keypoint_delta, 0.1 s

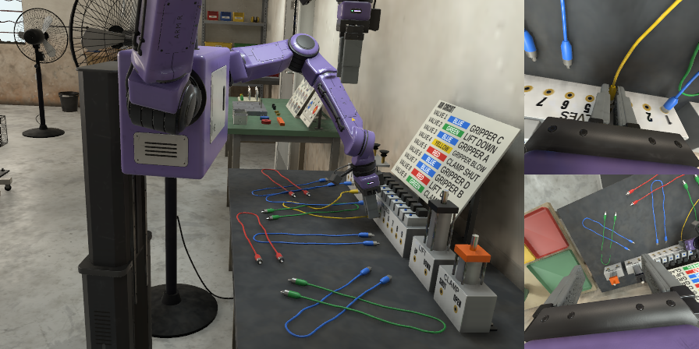R 159 83 906, 0 100 0, 8 0 100, 94. L 336 498 1283, 28 96 2, -8 0 100, 12. Base. Camera 541, 2 30 95, 100 -5 0

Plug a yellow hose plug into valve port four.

R499500500500499500500499500 L500500499497500515499501488
